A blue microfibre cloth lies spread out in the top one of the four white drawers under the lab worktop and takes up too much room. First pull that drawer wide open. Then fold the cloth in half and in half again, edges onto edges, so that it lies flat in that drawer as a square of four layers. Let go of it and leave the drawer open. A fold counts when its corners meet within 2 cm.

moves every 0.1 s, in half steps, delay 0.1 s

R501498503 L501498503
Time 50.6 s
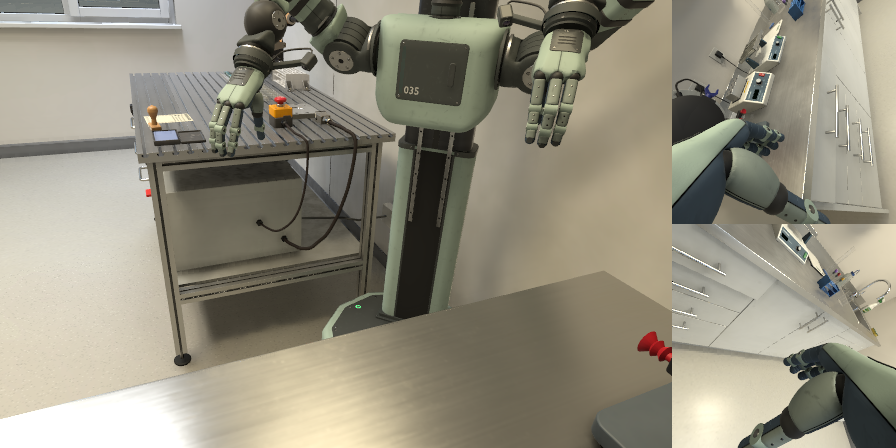C527 R467562435500600500461500408081t513490603i518589604m503590605r489590602e458487519 L568541395500600500538500593081t513510603i518411604m503411605r489410602e634481455

Rm500499500
Ri498500500m500484499r500491501
Ri496500500m500463488r500464495
Ri496500500m501452468r502446473
Ri497500500m502463463r502455456
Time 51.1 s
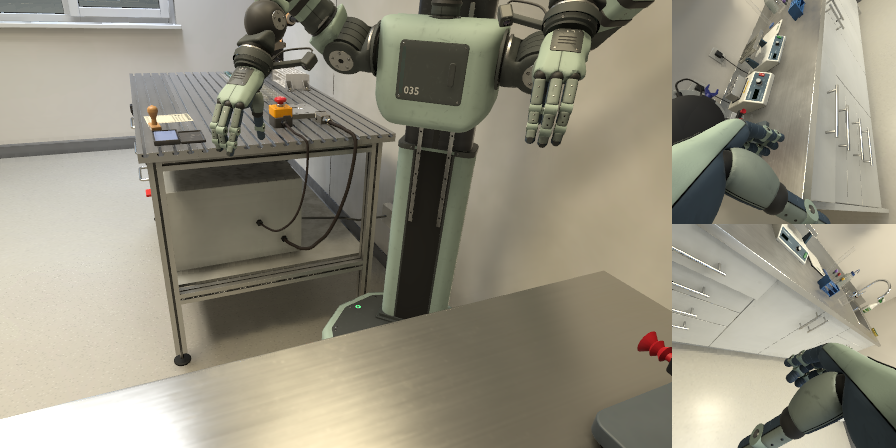C527 R467562435500600500461500408074t513490603i515589604m503563600r489567602e458487519 L568541395500600500538500593081t513510603i518411604m503411605r489410602e634481455

Rm502483472r502479460
hold
Rm500499494r500500493
Rm500500496r500500497
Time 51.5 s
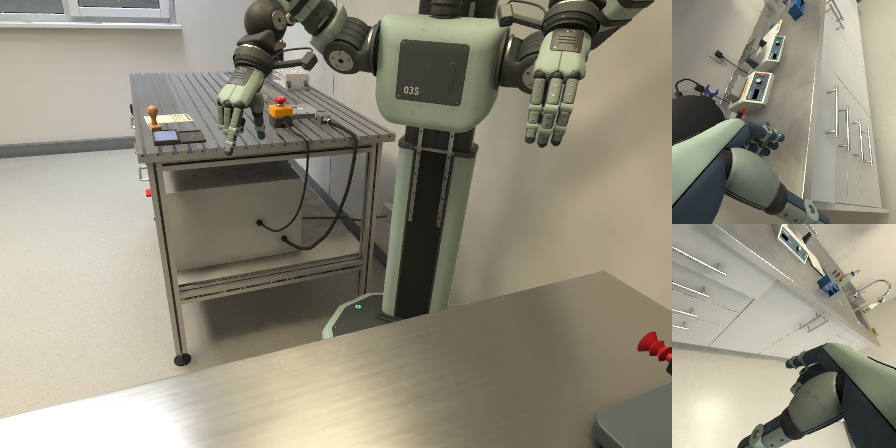C527 R467562435500600500461500408061t513490603i513589604m505537566r491534558e458487519 L568541395500600500538500593081t513510603i518411604m503411605r489410602e634481455

Lm500501500
Li498500500m500516499r500509501
Li496500500m500537488r500536496
Li496500500m501548468r502554473
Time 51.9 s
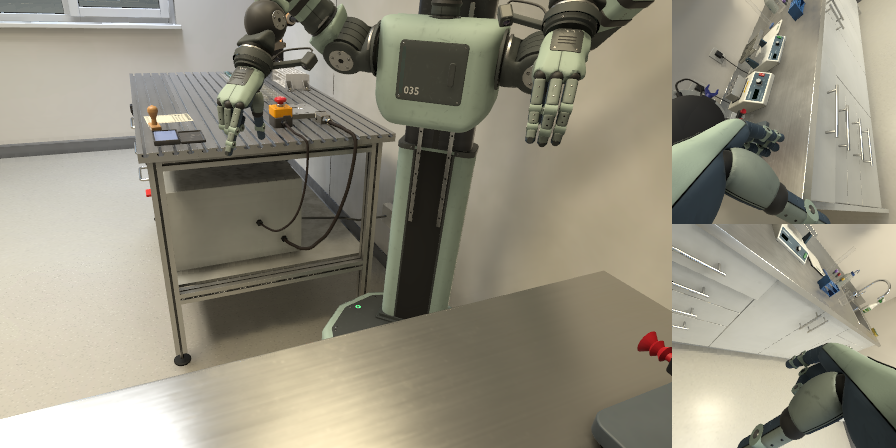C527 R467562435500600500461500408061t513489603i513589604m505537563r491534556e458487519 L568541395500600500538500593081t513510603i517411604m503419605r489415603e634481455

Li497500500m502537463r502545457
Lm502517472r502522461
Lm501504487
Lm500501494r500501493
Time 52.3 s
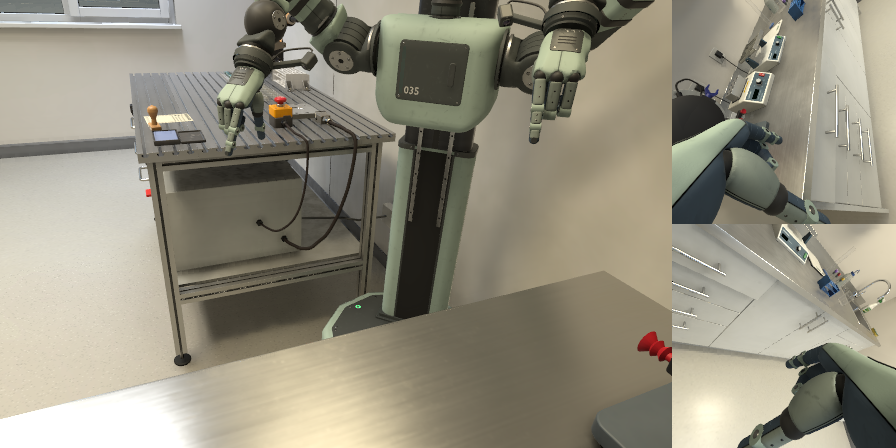C527 R467562435500600500461500408061t513489603i513589604m505537563r491534556e458487519 L568541395500600500538500593061t513510603i513411604m505463568r491467562e634481455

Lm500500496r500500496
R501500503
R501504503 Lr500499498
R499510502e501512496 Le496508501
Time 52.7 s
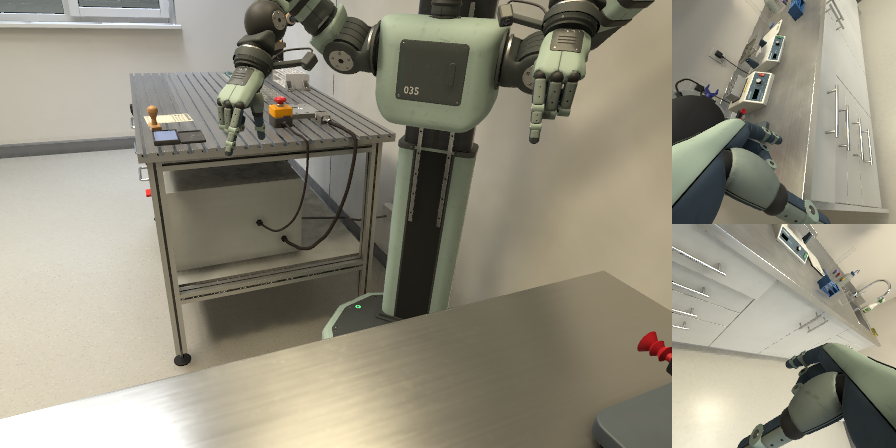C527 R467562435500600500461500408061t513489603i513589604m505537563r491534556e458487519 L568541395500600500538500593061t513511603i513411604m505463563r491467556e634481455

R499516502e501520498 Le494514504
R499520502e501524498 Le494518506
R502522501e501526498 Le494518506
R502528501e501530496 L501496503e493520508
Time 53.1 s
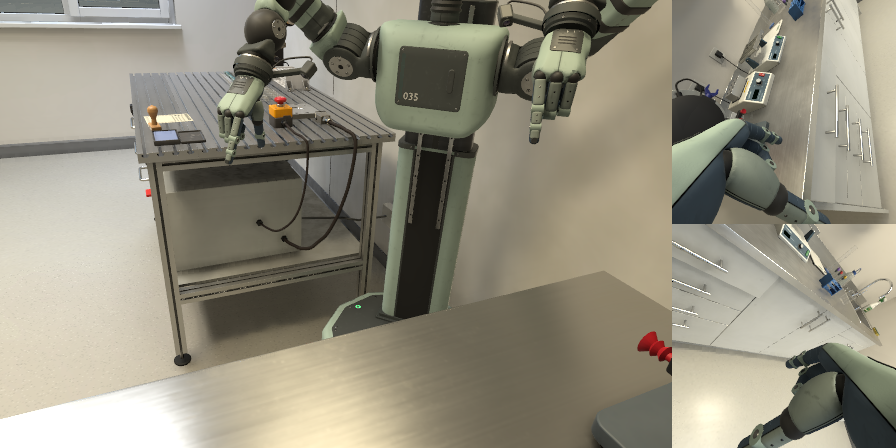C527 R467566435500600500461500408061t513489603i513589604m505537563r491534556e458490519 L568541395500600500538500593061t513511603i513411604m505463563r491466556e634483456

R501532503e501536498 Le490524509
R501536503e499540497 Le490526509
R501538503e499542497 Le489528509
R501540503e501542496 Le488528511
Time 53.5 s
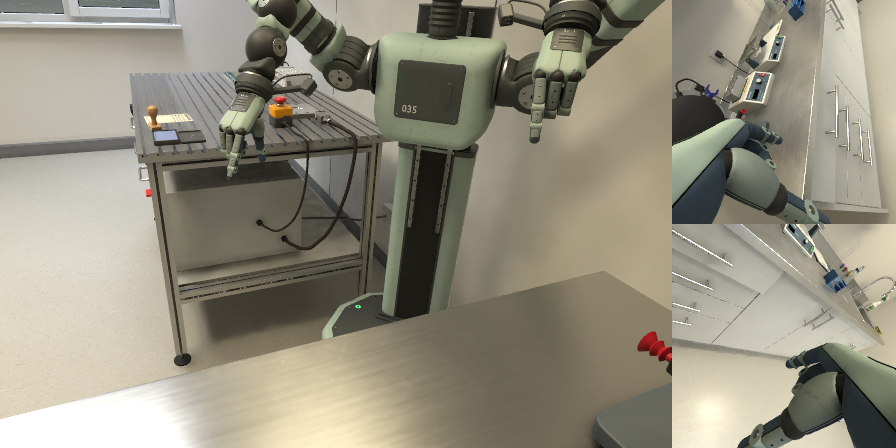C527 R467573435500600500461500408061t513489603i513589604m505537563r491534556e458497519 L568541395500600500538500593061t513511603i513411604m505463563r491466556e633488458

R499544502e501544496 Le486530510
R499544502e501544496 Le486530510
R501544503e499544496 Le484530509
R501544503e499544496 Le482530511
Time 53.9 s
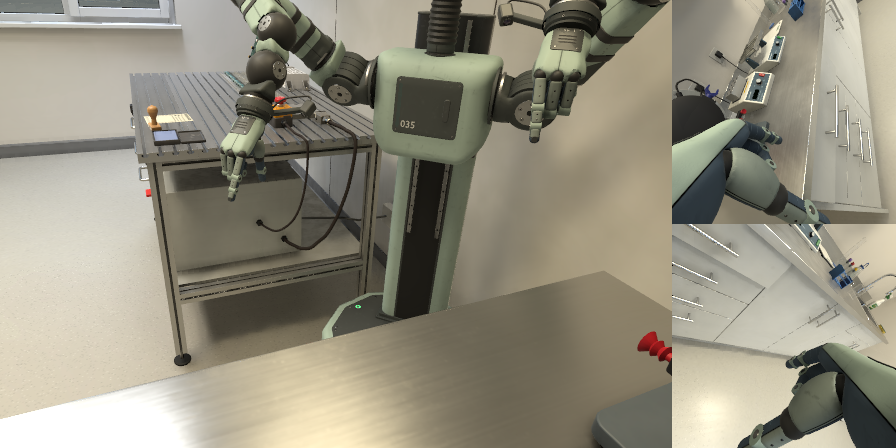C527 R467583435500600500461500408061t513489603i513589604m505537563r491534556e458506519 L568541395500600500538500593061t513511603i513411604m505463563r491466556e631494460

R502544501e499546496 L499500502e482530511
R500542500e499544496 Le480530510
R499540502e501542498 Le480530510
R501538503e500542500 Le478530509
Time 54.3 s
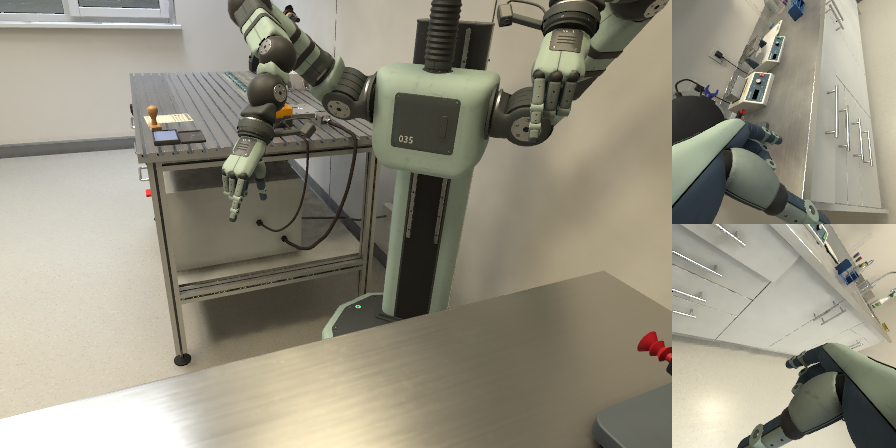C527 R467592435500600500461500408061t513489603i513589604m505537563r491534556e458515519 L568541395500600500538500593061t513511603i513411604m505463563r491466556e627500463

R501534503e502540501 Le478532509
R501528503e502538501 L502500501e476530509
R502524501e503530499 Le479524506
R502520501e501524498 Le484518503
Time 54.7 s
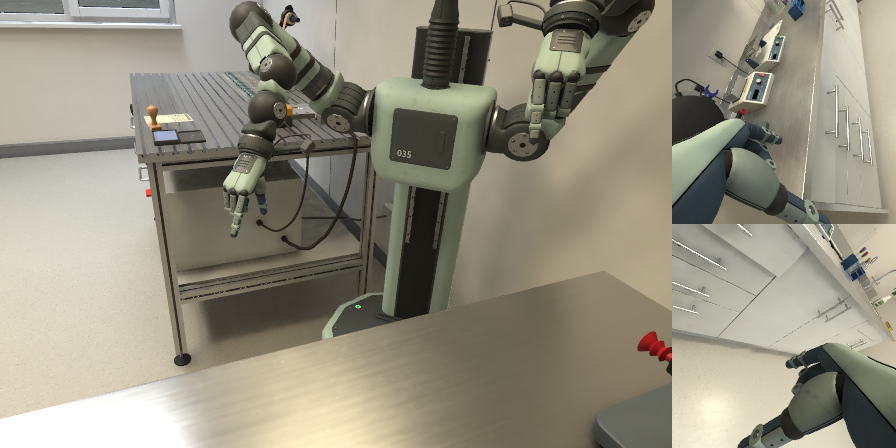C527 R467599435500600500461500408061t513489603i513589604m505537563r491534556e458523519 L568541395500600500538500593061t513511603i513411604m505463563r491466556e623506466

R502516501e499518497 L501500503
R501512503e499514497
hold
hold
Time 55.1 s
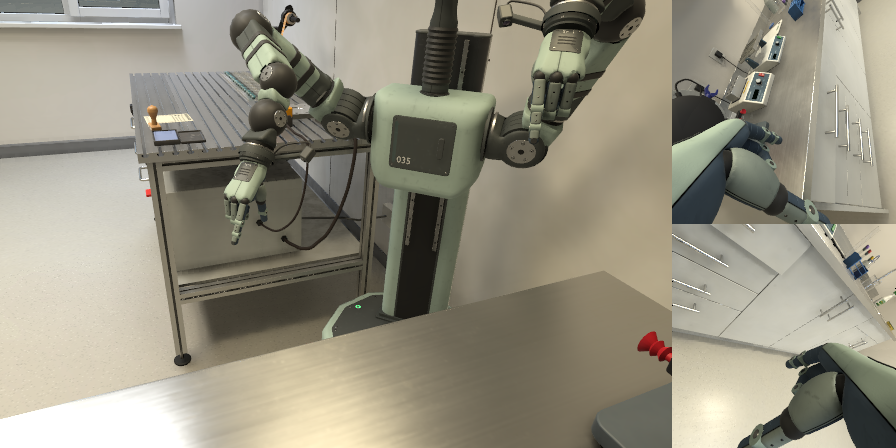C527 R467602435500600500461500408061t513489603i513589604m505537563r491534556e458527519 L568541395500600499538500593061t513511603i513411604m505463563r491466556e621509467

hold
R516498484494494500500t500503501i500497501 Lt500497501i500503501
R531496464487488500500t500507501i500494501 Lt500493501i500506501
R549494443481482500500t500510501i500491501 Lt500490501i500509501
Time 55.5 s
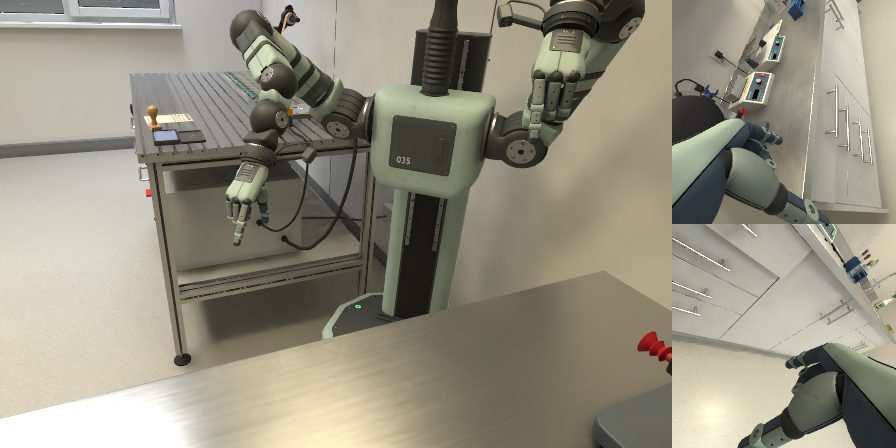C527 R469602432500600497464497407059t513491604i513587604m505537563r491534556e458527519 L568541395500600499538500593059t513509604i513413604m505463563r491466556e621509467

R560492429477478501500t500511500i500490500 Lt500489500i500510500
R566490423475474500500t500511500i500490500 Lt500489500i500510500
R567492421473474499500t500511500i500489500 Lt500489500i500511500
R567492419473474499500t500511500i500489500 Lt500489500i500511500
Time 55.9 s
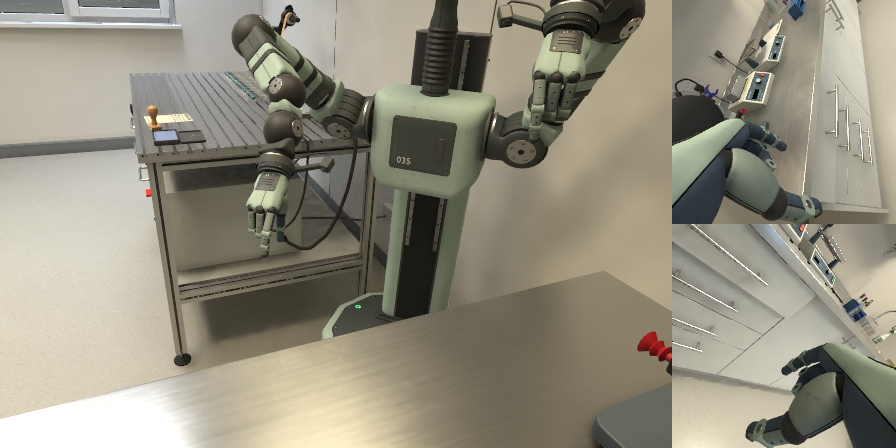C527 R481600417501598481480482404039t513504604i513575605m505537563r491534556e460529511 L568541395500600500538500593039t513496604i513425605m505463563r491466556e621509467

R565492419473474499500t500502500i500496500 Lt500489500i500511500
R567490419471472499500t500510499i500490499m500500499r500500499 Lt500490500i500510500
R565490419471472499500t500499500i500499500r501500500 Li500505500
R565492419473474499500t500502500i500496500e517546442 Lt500499500i500504500
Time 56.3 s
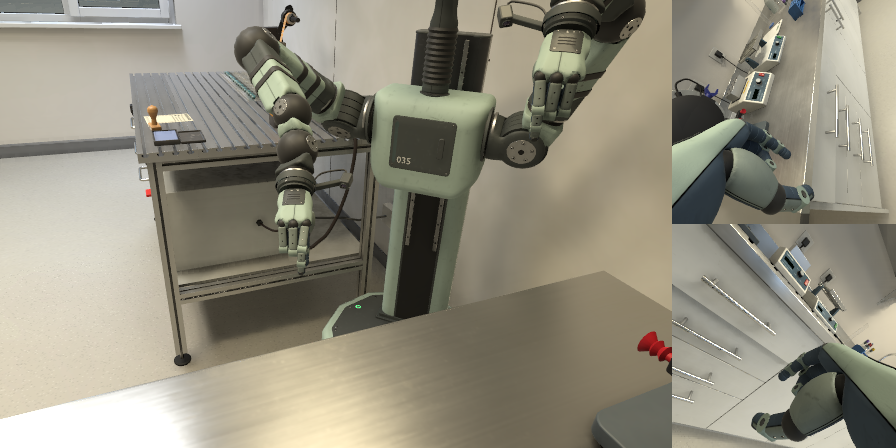C527 R495599399507593464498464407025t513513604i513564605m505537562r491534555e463534500 L568541395500600500538500593020t513484605i513438605m505463563r491466556e621509467

R565492419473474499500t500500501i500500501 Lt500498500i499502500
R565492419473474499500t501516497i501485497m500500499r500500499 Lt500493498i500509498m500500499r500500499
R565490419470474501500t500501500i499500500m500500501r499500500 Lt500499500i499500500m500500499
R562492422473474499500t500503500i500499500m500500501 Lt500496499i500504499
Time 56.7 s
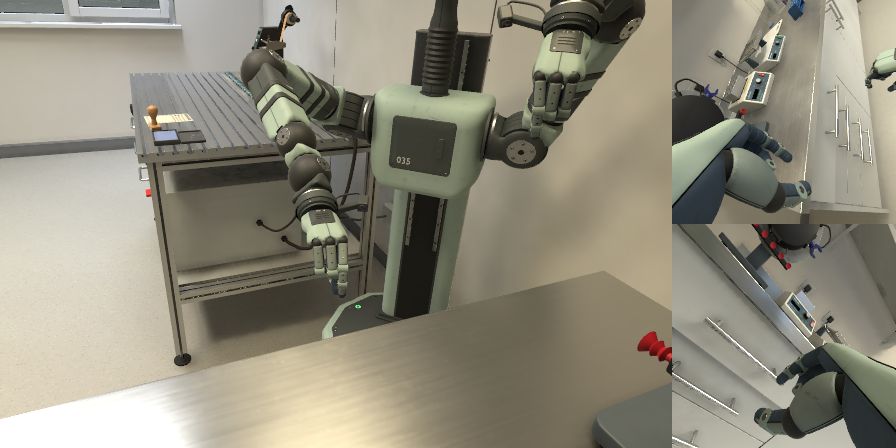C527 R509597381515585449515447417015t513519604i513557604m505537561r492534555e468543488 L568541395500600500538500593013t513479604i513444604m505463562r491466555e621509467

R558494429475476500500t499495501i499507501 Lt500502501i500496501m500500501
R546494444479480499500 Lr500500501
R532496462485486499500
R515496482492494499500 Li500499500
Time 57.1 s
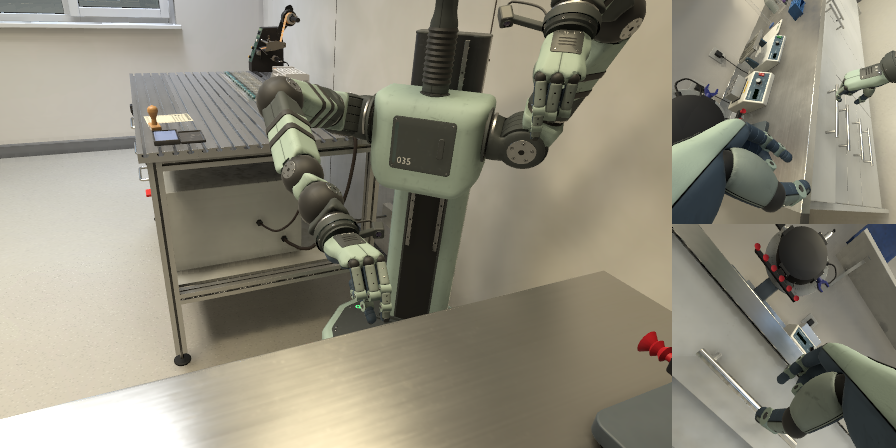C527 R520596367524576439527435429021t513516605i513562605m505537563r491534555e477554478 L568541395500600500538500593015t513480604i513441605m505463563r491466555e621509467

R506496496
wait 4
R499500504
L499498504
R499498504
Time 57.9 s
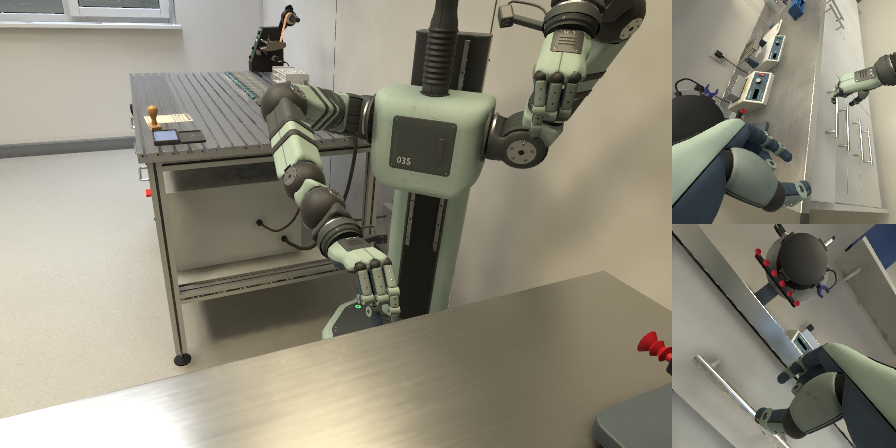C527 R521596365525574438528433431021t512516605i513563605m505537563r491534555e479556476 L568541395500600500538500593016t513481605i513441605m505463563r491466556e621509467

L501498504
L501498504
hold
R504510495
R508528482500498500500
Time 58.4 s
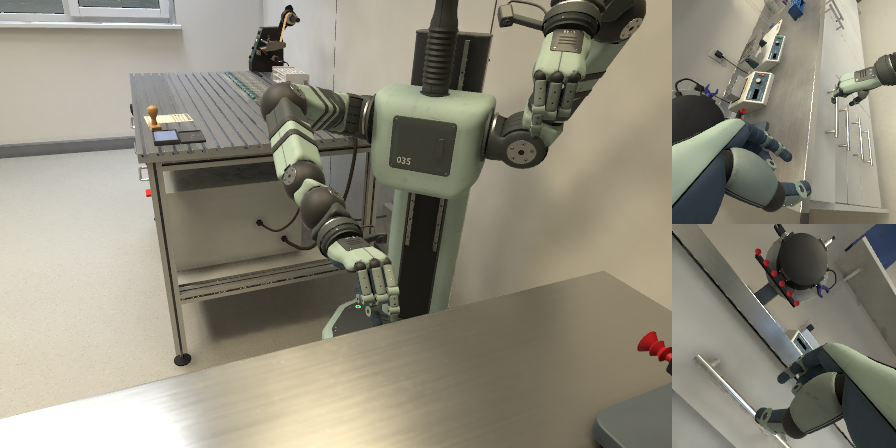C527 R521595365525574438528433431021t512516605i513563605m505537563r491534555e479556476 L568541395500600500538500593016t513481605i513441605m505463563r491466556e621509467

R514544471
R516548465
R517546468
R514538471
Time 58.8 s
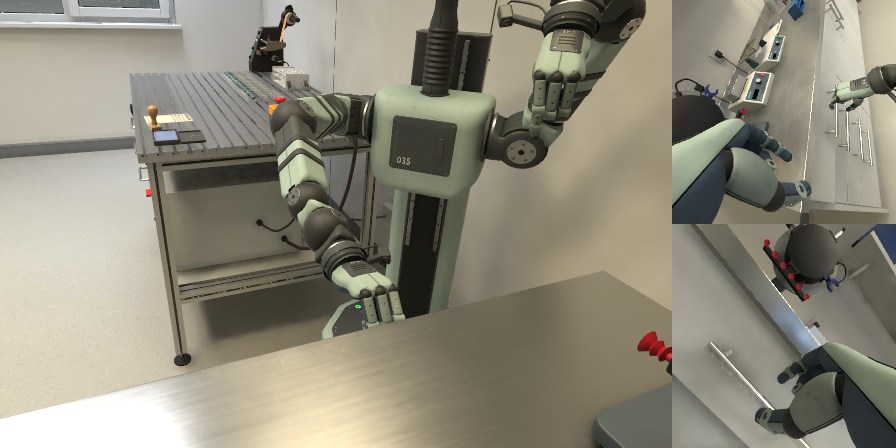C527 R524603359526575439529433431021t512516605i513563605m505537563r491534555e486565471 L568541395500600500538500593016t513481605i513441605m505463563r491466556e621509467

R509524480
R504510493
hold
R499498504
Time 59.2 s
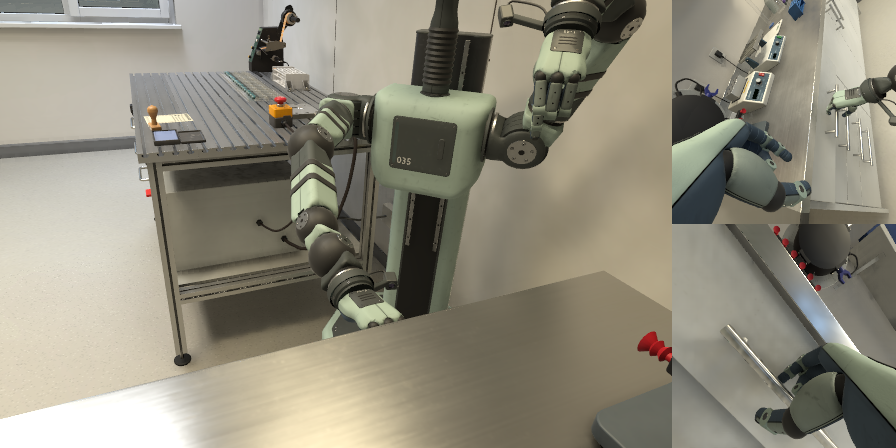C527 R526609354526574438529433431021t512516605i513563605m505537563r491534555e493574468 L568541395500600500538500593016t513481605i513441605m505463563r491466556e621509467

Rt500504500i500497500
Rt500506500i500496500
hold
Rt500505500i500496500
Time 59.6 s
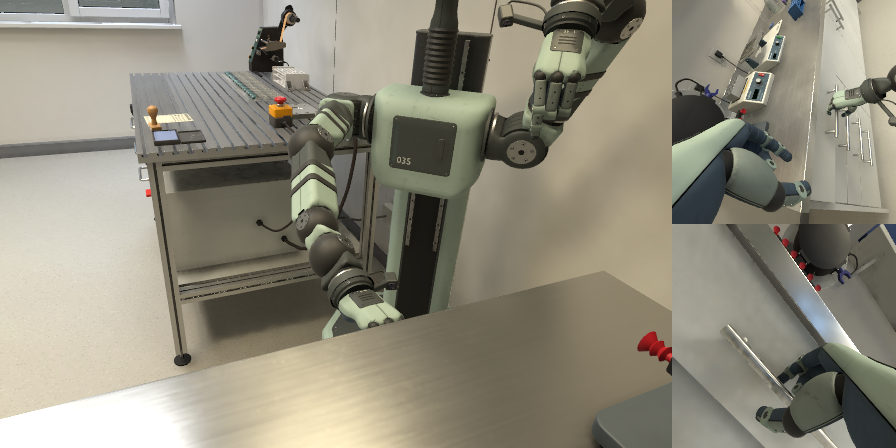C527 R526609354526574438529433431018t513519605i513561605m505537563r491534555e493574468 L568541395500600500538500593016t513481605i513441605m505463563r491466556e621509467

Rt500504500i500496500
Rt500504500i500496500
Rt500504500i500496500
Rt500504500i500496500
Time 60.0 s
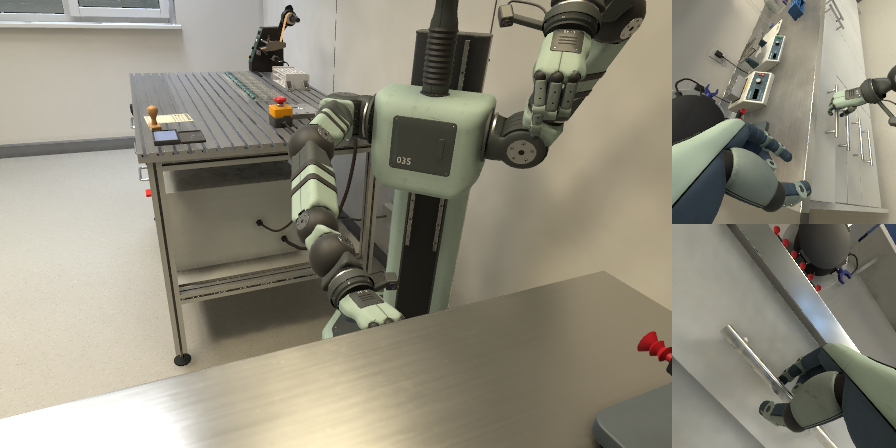C527 R526609354526574438529433431010t513524605i513556605m505537563r491534555e493574468 L568541395500600500538500593016t513481605i513441605m505463563r491466556e621509467

Rt500504500i500496500
Rt500504500i500496500
Rt500505500i501496500
Rt500505500i501496500
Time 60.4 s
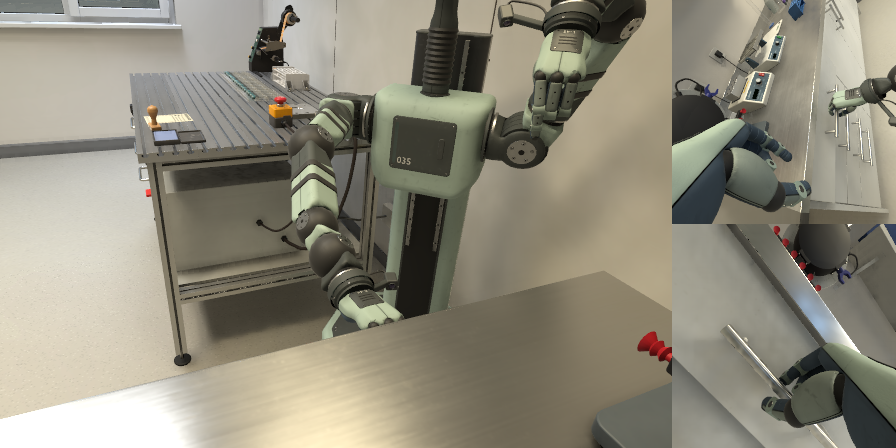C527 R526609354526574438528433431003t513529605i513552605m505537563r491534555e493574468 L568541395500600500538500593016t513481605i513441605m505463563r491466556e621509467

Rt500505500i501496500
Rt500505500i500496500
Ri500495500
Rt501513495i502487495m500500499r500500499
